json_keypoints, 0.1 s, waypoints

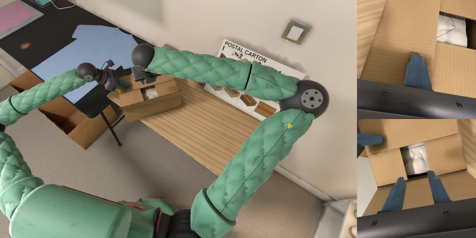R 661 -27 1066, 33 15 -93, 40 -92 0, 40. L 739 126 925, 29 -65 -70, -92 -40 0, 0. Camera 118 -226 1703, 48 6 -87, 9 -100 -2
{"right": {"points": [620.8, -44.6, 1177.8, 648.8, 0.7, 1066.1, 672.9, -54.5, 1066.0]}, "left": {"points": [704.9, 203.7, 1009.8, 730.0, 121.6, 925.4, 748.4, 129.6, 925.4]}}

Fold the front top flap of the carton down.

{"right": {"points": [542.3, -78.3, 1172.7, 584.5, -27.8, 1067.9, 608.6, -82.9, 1068.4]}, "left": {"points": [705.3, 203.3, 1008.1, 730.4, 121.6, 923.2, 748.9, 129.8, 923.3]}}
